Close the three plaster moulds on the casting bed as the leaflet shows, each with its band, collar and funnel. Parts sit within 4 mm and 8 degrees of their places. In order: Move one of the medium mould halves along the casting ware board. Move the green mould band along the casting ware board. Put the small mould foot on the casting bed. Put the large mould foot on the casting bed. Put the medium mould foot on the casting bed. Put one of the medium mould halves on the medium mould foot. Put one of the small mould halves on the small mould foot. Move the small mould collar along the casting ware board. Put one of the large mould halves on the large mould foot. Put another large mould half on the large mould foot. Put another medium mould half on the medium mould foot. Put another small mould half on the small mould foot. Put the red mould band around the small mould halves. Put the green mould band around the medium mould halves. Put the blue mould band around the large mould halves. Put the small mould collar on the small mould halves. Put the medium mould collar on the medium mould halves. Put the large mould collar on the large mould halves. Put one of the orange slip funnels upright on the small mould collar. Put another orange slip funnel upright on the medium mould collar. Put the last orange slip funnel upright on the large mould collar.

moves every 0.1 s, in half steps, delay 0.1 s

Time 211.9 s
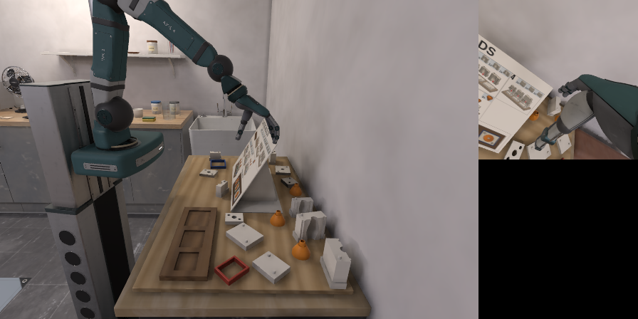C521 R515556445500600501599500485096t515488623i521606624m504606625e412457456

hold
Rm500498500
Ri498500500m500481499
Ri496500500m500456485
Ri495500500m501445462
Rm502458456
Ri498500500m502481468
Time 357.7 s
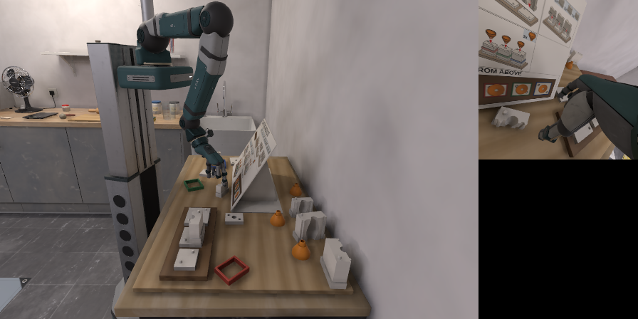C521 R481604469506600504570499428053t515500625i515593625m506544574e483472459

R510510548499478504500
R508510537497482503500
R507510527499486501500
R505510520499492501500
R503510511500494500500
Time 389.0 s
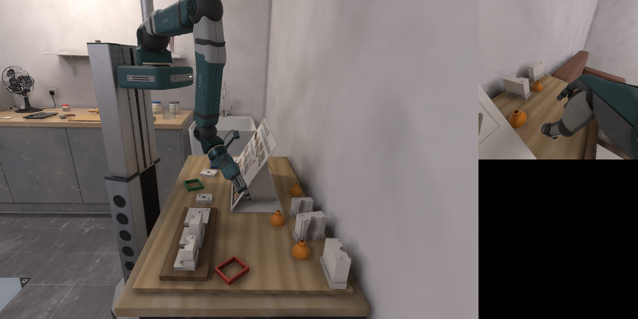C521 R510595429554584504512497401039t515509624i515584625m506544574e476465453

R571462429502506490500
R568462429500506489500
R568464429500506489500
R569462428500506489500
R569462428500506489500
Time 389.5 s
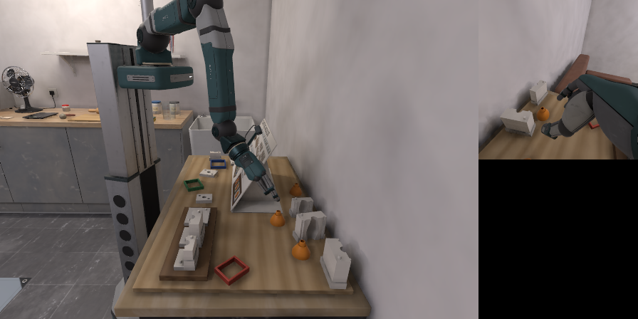C521 R528585410562578502507498400039t515509624i515584625m506544574e476462454

R568464429500506489500
R568464429502506487500
R566464431503506489500
R563466433502506490500
R558470439502506490500
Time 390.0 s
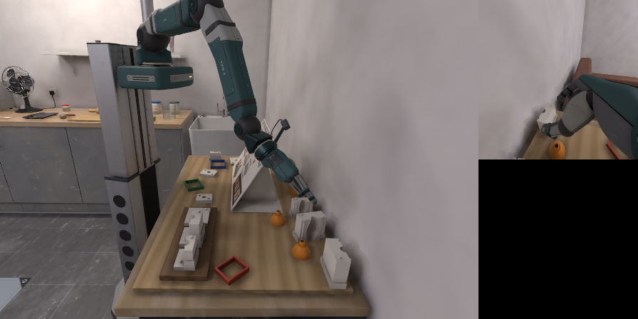C521 R547576391570571500501499400039t515509624i515584625m506544574e477465454

R548474449500504492500
R539480457499504493500
R530490465500502494500
R523502475501502496500
R512504486500502497500
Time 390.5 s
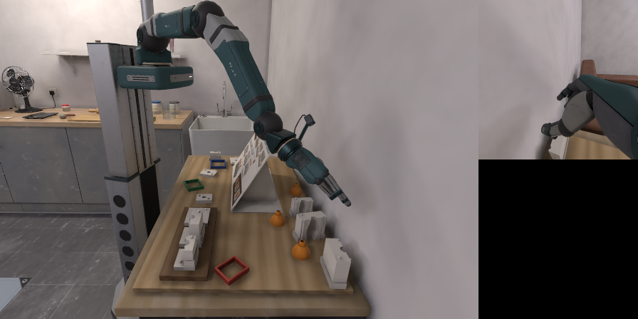C521 R560569378575567498497500400039t515509624i515584625m506544574e478474453

hold
hold
hold
hold
hold
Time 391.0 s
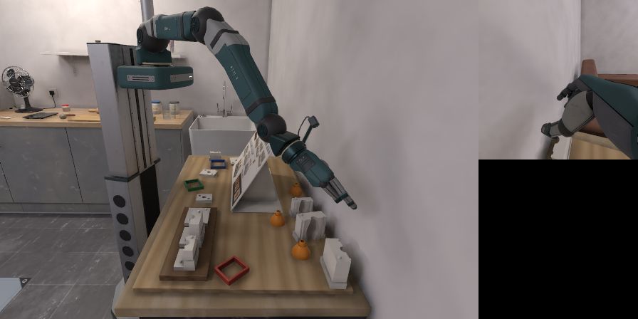C521 R562570377575566497496500400039t515509624i515584625m506544574e478477453

R500502500
R500512500e500514500
R500528500e500528500
R500542500e500542500
R500552500e500552500
R500554500e500554500
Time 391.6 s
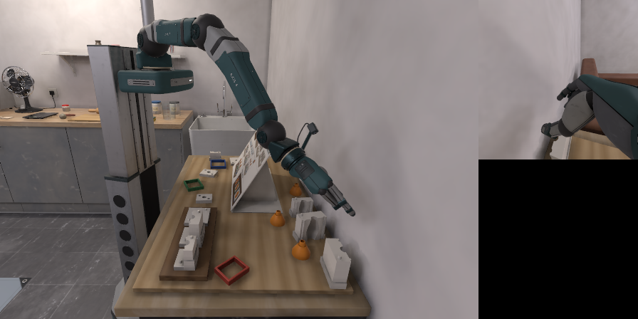C521 R562575376575566497496500400039t515509624i515584625m506544574e478482453

R500550500e500550500
R500544500e500544500
R500540500e500542500
R500538500e500540500
R500538500e500540500
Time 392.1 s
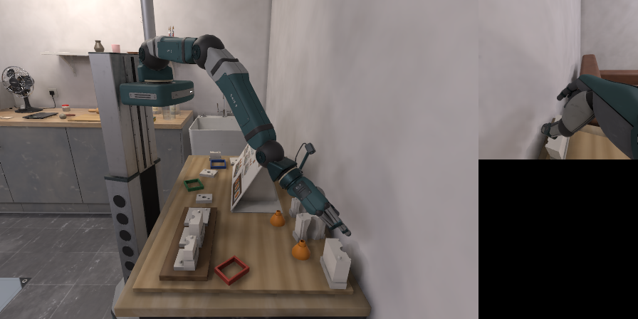C521 R562588376575566497496500400039t515509624i515584625m506544574e478495453

R500538500e500540500
R500538500e500540500
R500540500e500540500
R500532500e500534503
R500520500e500522503
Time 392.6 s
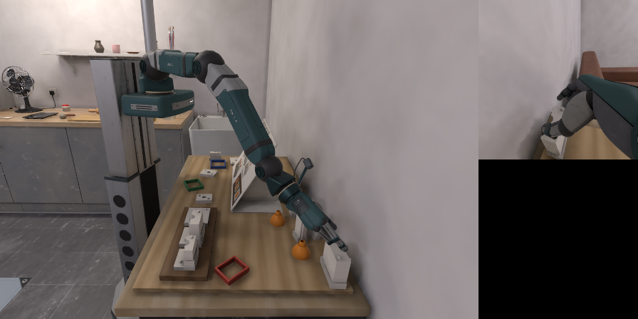C521 R562599376576566497496500400039t515509624i515584625m506544574e478505453

Re500506503
hold
hold
hold
hold
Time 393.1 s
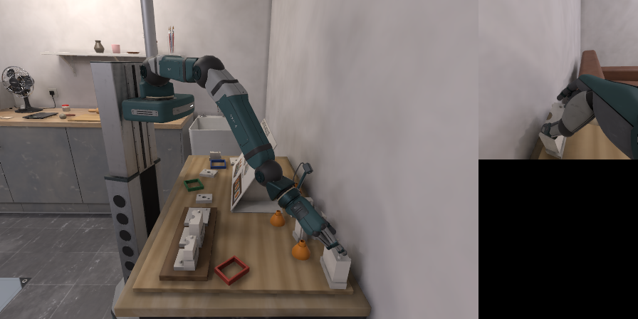C521 R562601376576566497496500400039t515509624i515584625m506544574e478508453

R501516501t500489500i500511500
R501528501t500483500i500518499
R501532501t500484500
R499530501t500490499
R499522501
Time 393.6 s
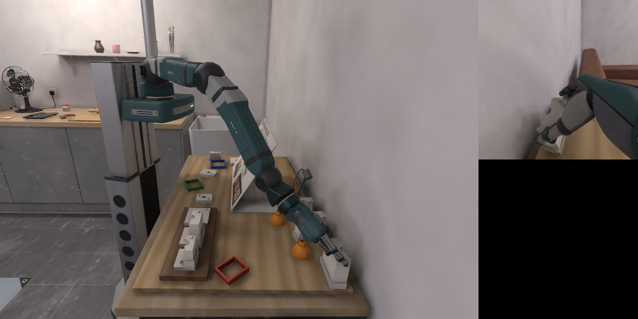C521 R562606377575566498497500400065t515493624i515601625m506544574e478512453

R499516499t500499500
hold
hold
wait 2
R500502500t500506500i500492501
hold
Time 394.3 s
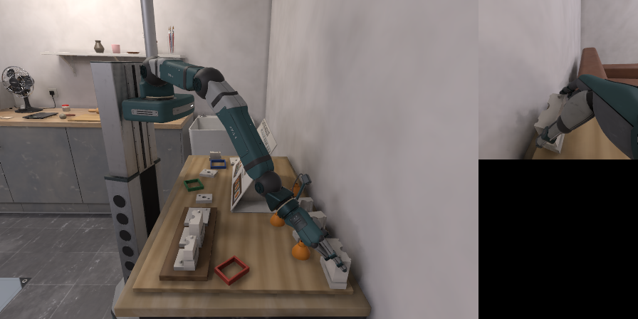C521 R562609377576566497496500400067t515491624i515602624m506544574e478516453

R500502500t500505500i500493501
Rt500505500i500495500
Rt500506500i501500500
Rt500502500i500499500
Rt500505501i500495501
Rt500508501i500490501m500500497
Rt500511501i500488501
Rm500500497
